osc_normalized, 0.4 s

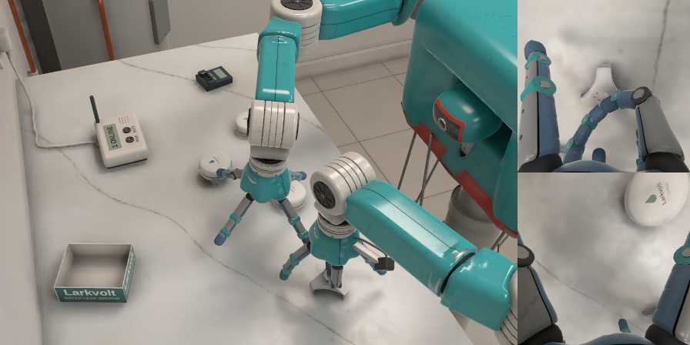R 507 6 55, 4 -9 -99, -44 89 -10, 126, tips 0 -105 99, 104 0 101, 0 104 100, -104 0 100. L 440 149 35, -2 -3 -100, 30 95 -3, 0, tips 0 4 110, 83 0 119, 0 -4 110, -75 0 122. Camera 741 640 811, -24 -67 -70, -94 34 0

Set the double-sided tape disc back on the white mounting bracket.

[0.000, 0.000, 0.000, 0.000, 0.000, 0.000, -1.00, 0.000, 0.000, 0.000, 0.000, 0.000, 0.000, 0.000, 0.000, 0.000, 0.000, 0.000, 0.000, -0.001, -0.002, -0.022, -0.139, 0.049, 0.001, 1.00, 0.000, 0.000, 0.000, 0.000, 0.000, 0.000, 0.000, 0.000, 0.000, 0.000, 0.000, 0.000]
